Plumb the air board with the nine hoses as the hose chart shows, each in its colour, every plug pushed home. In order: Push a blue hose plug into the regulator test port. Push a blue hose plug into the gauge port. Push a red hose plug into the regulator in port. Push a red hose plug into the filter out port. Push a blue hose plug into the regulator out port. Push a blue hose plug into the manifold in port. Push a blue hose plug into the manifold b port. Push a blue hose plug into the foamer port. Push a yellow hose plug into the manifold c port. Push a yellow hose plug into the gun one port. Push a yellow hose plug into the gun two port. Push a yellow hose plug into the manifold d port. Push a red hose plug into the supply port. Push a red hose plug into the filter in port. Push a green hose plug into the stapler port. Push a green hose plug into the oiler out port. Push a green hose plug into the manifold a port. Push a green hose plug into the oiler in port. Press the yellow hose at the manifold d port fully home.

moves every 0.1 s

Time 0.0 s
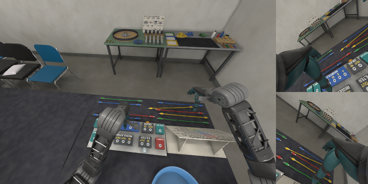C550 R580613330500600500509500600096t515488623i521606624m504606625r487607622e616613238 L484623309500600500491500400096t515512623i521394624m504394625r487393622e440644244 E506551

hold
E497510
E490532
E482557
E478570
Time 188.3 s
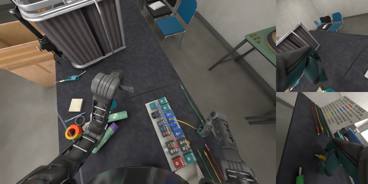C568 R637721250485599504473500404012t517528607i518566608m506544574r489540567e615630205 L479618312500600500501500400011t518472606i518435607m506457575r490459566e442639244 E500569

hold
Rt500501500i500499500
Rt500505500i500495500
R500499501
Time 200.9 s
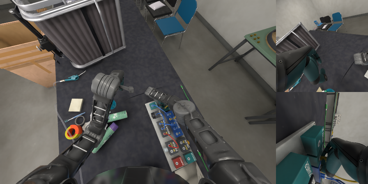C569 R562712294527553420595499531001t512535605i518558609m506545563r490543556e559621271 L476621311500600500500500400011t518472606i518435607m506457575r490459566e439642243 E500569

hold
hold
R497500499
R497497500
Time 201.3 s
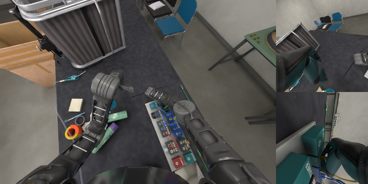C568 R565709295527553420595499532001t513535606i518558609m506545563r490543556e562618272 L479618312500600500501500400011t518472606i518435607m506457575r490459566e442639243 E500569

R497496501t507518490i505480487
hold
hold
hold
Rt504516491i504482488m500500501r500500501
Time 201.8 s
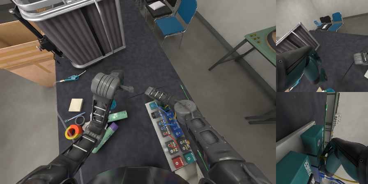C569 R565709295527553420595500532001t516535606i518558609m506545563r490543556e563618273 L479618312500600500501500400011t518472606i518435607m506457575r490459566e442639244 E500569

Rt503508496i502492493m500499505r500498504
Rt502498501i500503498m500501507r500497507
Rt501493501i499508498m500499510r500499506
Rt502492501i499508499r500499507
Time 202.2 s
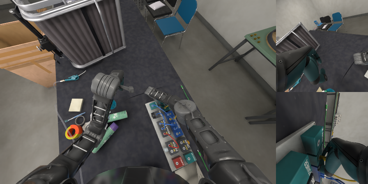C568 R564709295527553420595500532007t517531607i518563608m507544572r490541562e563618273 L479618312500600500501500400011t518472606i518435607m506457575r490459566e442639244 E500569

Ri499506499r500500507
Rt501498500i500502500r500499504
Rt500501499i500499500
hold
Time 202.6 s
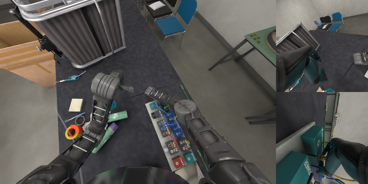C568 R564709295527553420595500532012t518528606i517566608m507543574r490540567e563618273 L479618312500600500501500400011t518472606i518435607m506457575r490459566e442639243 E500569

hold
Rr501500500
hold
hold
Rr500501499
hold
R501501499
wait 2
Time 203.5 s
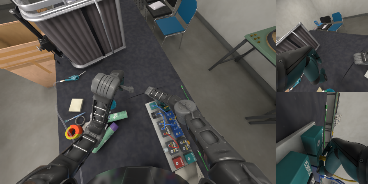C568 R564709295527553420595500532011t518529606i517566608m507543574r490541565e563618273 L479618312500600500501500400011t518472606i518435607m506457575r490459566e442639243 E500569

hold
Rr499499501
R499498503
R497494508
R497488515502500501500
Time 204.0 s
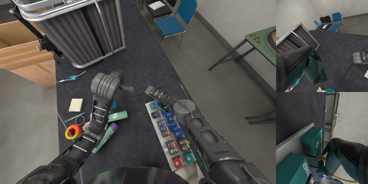C568 R564707297527553420595500532011t518529606i517566608m507543574r490540566e562617273 L479618312500600500501500400011t518472606i518435607m506457575r490459566e442639244 E500569

R501481521506500502500
R511478520511500503500e540473517
R523479514515500505500
R530482507517500506500
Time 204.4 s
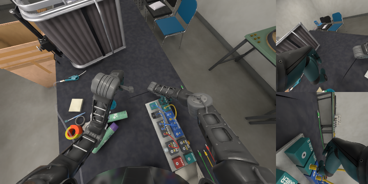C568 R569700305524567430595500533011t518529606i517566608m507543574r489540566e576608278 L479618312500600500501500400011t518472606i518435607m506457575r490459566e442639243 E500569

R535484503520501507500
R540487502524501508500
R546490501528501509500
R547493497529500510500e568471468
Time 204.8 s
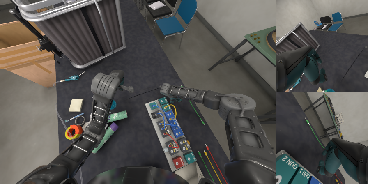C568 R586695307514590458595499532011t518529606i517566608m507543574r489540566e605597274 L479618312500600500501500400011t518472606i518435607m506457575r490459566e442639243 E500569

R544495493529500510500
R539495491529500510500
R534497491527500509500
R528499491523500508500
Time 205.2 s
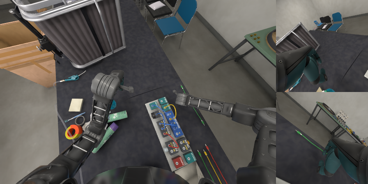C569 R598697304501600496595500532011t518529606i517566608m507543574r489540566e624591255 L476621311500600500500500400011t518472606i518435607m506457575r490459566e439642243 E500569

R520501493517500506500
R512500495512501504500
R506500498507500502500
hold
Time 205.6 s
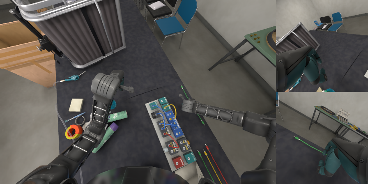C569 R602697303496599511595500531011t518529606i517566608m507543574r489540566e631589246 L476621311500600500500500400011t518472606i518435607m506457575r490459566e439642243 E500569

R501500500501500500500
R500500500
hold
R500498500e499496503 L500498500
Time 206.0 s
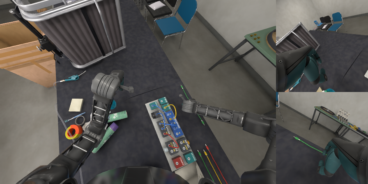C569 R602697303496599512595500531011t518529606i517566608m507543574r489540566e631589245 L476621311500600500500500400011t518472606i518435607m506457575r490459566e439642243 E500569

R500492500e499489503 L500491500e500492500
R500482500e500482501 L500482500e500483501
R500476500e501477499 L500475500e501477502
R500473500e501476498 L500473500e502476503
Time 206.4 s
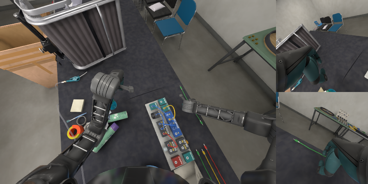C569 R603689299496599512595500530011t518529606i517566608m507543574r489540566e631582242 L477613309500600500499500400011t518472606i518435607m506457575r490459566e439636242 E500569

R500474500e501477498 L500475500e502477503
R500479500e500479500 L500479500e500479500
R500488500e497483503 L500487500e497483495
hold
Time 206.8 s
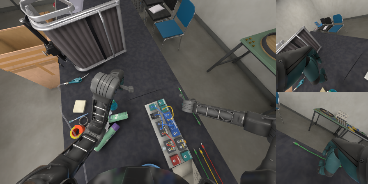C569 R603694300496599512595500530011t518529606i517566608m507543574r489540566e631586243 L477618310500600500499500400011t518472606i518435607m506457575r490459566e439640242 E500569

hold
hold
hold
hold
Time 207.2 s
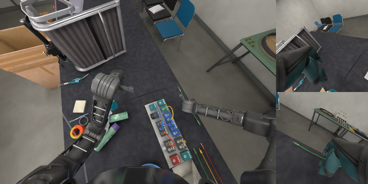C568 R604693302496599512595500531011t518529606i517566608m507543574r489540566e633584245 L478617310500600500500500400011t518472606i518435607m506457575r490459566e441638242 E500569

Re501503496 L500500500
Re503509489
Re503513486
Re503514484
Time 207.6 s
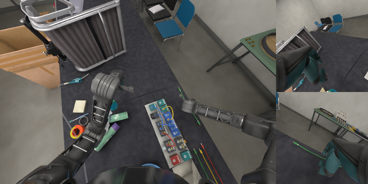C568 R605693301496599511595500531011t518529606i517566608m507543574r489540566e634587242 L478617310500600500500500400011t518472606i518435607m506457575r490459566e441638242 E500569

Re502514484
R500500500e501515484
Re501514485
Re500513486
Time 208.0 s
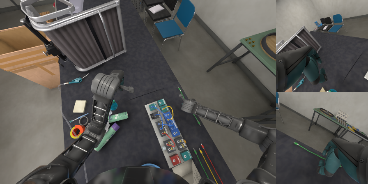C568 R604693302496599511595500531011t518529606i517566608m507543574r489540566e634593235 L478617310500600500500500400011t518472606i518435607m506457575r490459566e441638242 E500569

Re500513486
Re499514485
Re498515484
Re497515484
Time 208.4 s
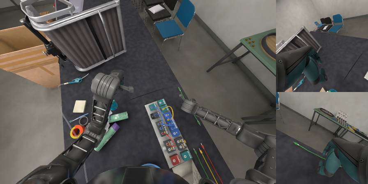C568 R604693302496599511595500531011t518529606i517566608m507543574r489540566e634599229 L478617310500600500500500400011t518472606i518435607m506457575r490459566e441638242 E500569

R500500500e496516484
Re495517484
Re494517483
Re493518483
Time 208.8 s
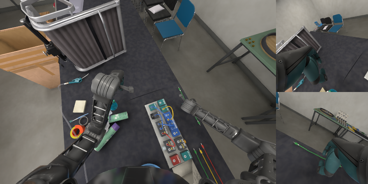C568 R604693302496599511595500531011t518529606i517566608m507543574r489540566e632606223 L478617310500600500500500400011t518472606i518435607m506457575r490459566e441638242 E500569

Re491520482
Re489521481
Re486522480
Re484523479
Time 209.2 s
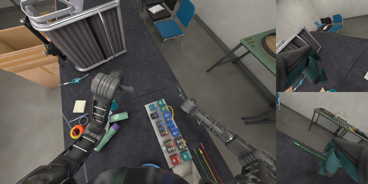C568 R604693302496599511595500531011t518529606i517566608m507543574r489540566e627614215 L478617310500600500500500400011t518472606i518435607m506457575r490459566e441638242 E500569

Re481525479
Re478525479
Re474525480
Re474523482
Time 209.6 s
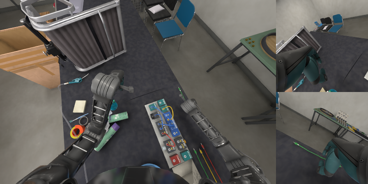C568 R604693302496599511595500531011t518529606i517566608m507543574r489540566e619624207 L478617310500600500500500400011t518472606i518435607m506457575r490459566e441638242 E500569

hold
R500500500
hold
hold
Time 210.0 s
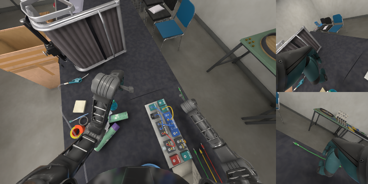C568 R605693302496599512595500531011t518529606i517566608m507543574r489540566e615627204 L478617310500600500500500400011t518472606i518435607m506457575r490459566e441638242 E500569

hold
R503497494501500500500
R507494486
R511493475
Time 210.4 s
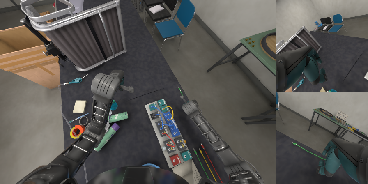C568 R606692298496599512595500531011t518529606i517566608m507543574r489540566e617625202 L478617310500600500500500400011t518472606i518435607m506457575r490459566e441638242 E500569

R514492467498500500500
R517493456495500499500
R520495448493500498500
R521500445493499498500
